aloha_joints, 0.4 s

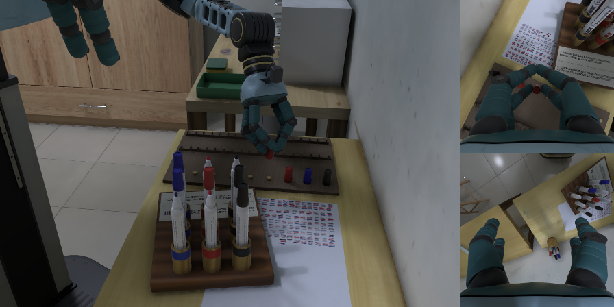R joints 92 36 -66 78 86 -115 -49, 536 -220 1138, 0 0 -100, 0 100 0, 112, tips 19 -66 131, 19 66 131, -19 66 131, -19 -66 131. L joints 15 54 -30 106 61 -55 77, 514 233 852, 45 -38 -81, -65 -76 0, 0, tips 19 4 131, 19 -7 131, -19 -14 131, -19 13 131. Torso joints 722. Base. Camera 822 -383 1241, -47 72 -51, 84 55 0
[0.261, 0.938, -0.518, 1.844, 1.065, -0.953, 1.344, 0.00, 0.019, 0.004, 0.131, 0.019, -0.007, 0.131, -0.019, -0.014, 0.131, -0.019, 0.013, 0.131, 1.611, 0.637, -1.149, 1.353, 1.501, -2.013, -0.864, 1.00, 0.019, -0.066, 0.131, 0.019, 0.066, 0.131, -0.019, 0.066, 0.131, -0.019, -0.066, 0.131, 0.722, 0.000, 0.000, 0.000]

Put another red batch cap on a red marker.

[0.505, 0.694, -0.619, 2.013, 0.743, -1.323, 1.832, 0.00, 0.019, -0.002, 0.128, 0.019, 0.002, 0.126, -0.019, -0.004, 0.127, -0.019, 0.003, 0.126, 1.611, 0.637, -1.149, 1.353, 1.501, -2.013, -0.864, 1.00, 0.019, -0.066, 0.131, 0.019, 0.066, 0.131, -0.019, 0.066, 0.131, -0.019, -0.066, 0.131, 0.722, 0.000, 0.000, 0.000]
